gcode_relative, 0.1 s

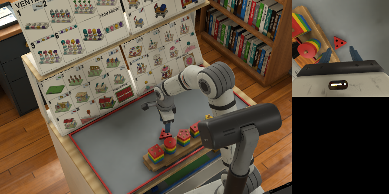R 491 103 920, 0 0 -100, 99 -11 0, 60. Base. Camera -503 559 2299, 63 -24 -74, -38 -92 -3

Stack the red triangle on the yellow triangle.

G91 G1 X0.1 Y0.9 Z-4.4
